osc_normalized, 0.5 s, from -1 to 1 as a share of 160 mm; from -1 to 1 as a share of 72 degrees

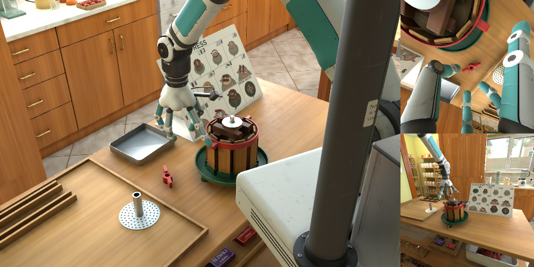R 586 169 177, 1 1 -100, -6 100 1, 53, tips 0 -35 147, 109 -35 133, 20 27 147, -20 28 147, -111 -36 131. Base. Camera -372 504 847, 77 -32 -56, -40 -92 -3

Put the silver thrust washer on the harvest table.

[-0.158, -0.710, 0.349, -0.002, 0.001, 0.059, 0.10, 0.000, -0.031, 0.000, 0.007, 0.000, -0.006, 0.023, 0.027, 0.001, -0.018, 0.029, 0.000, 0.000, 0.000, 0.000, 0.000, 0.000, 0.000]
